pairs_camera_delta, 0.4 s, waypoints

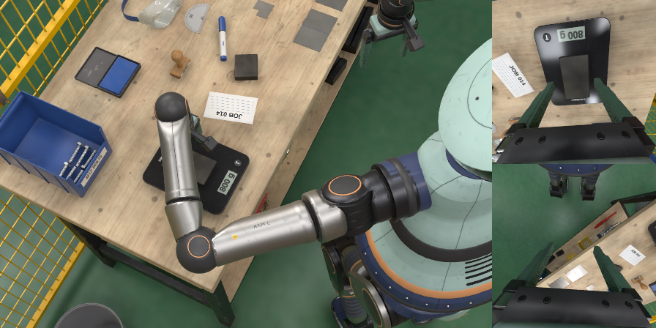R 296 -231 1351, 6 41 91, -95 31 -8, 80. L -131 -22 1452, 7 38 92, -46 83 -31, 80. Camera 1391, -6 -41 -91

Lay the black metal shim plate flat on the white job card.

R: position x=+0 y=+0 z=+0 | L: position x=-8 y=+3 z=+12 rotation rx=-1.9 ry=-1.3 rz=-0.9
